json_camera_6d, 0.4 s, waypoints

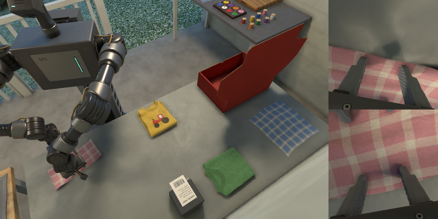R -516 254 1051, 20 70 68, -75 56 -35, 50. L -449 315 1006, -12 41 90, -74 57 -36, 50. Base. Camera 1777, -5 -57 -82
{"right": {"position": [-0.516, 0.254, 1.051], "rotation": [0.632, 0.438, -0.639, -0.748, 0.561, -0.355], "gripper": 0.050}, "left": {"position": [-0.449, 0.315, 1.006], "rotation": [0.660, 0.713, -0.237, -0.742, 0.568, -0.357], "gripper": 0.050}, "base": [0.000, 0.000, 0.000]}

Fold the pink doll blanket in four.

{"right": {"position": [-0.516, 0.258, 1.053], "rotation": [0.633, 0.437, -0.639, -0.745, 0.568, -0.350], "gripper": 0.043}, "left": {"position": [-0.450, 0.316, 1.010], "rotation": [0.659, 0.715, -0.234, -0.742, 0.569, -0.354], "gripper": 0.044}, "base": [0.000, 0.000, -0.001]}
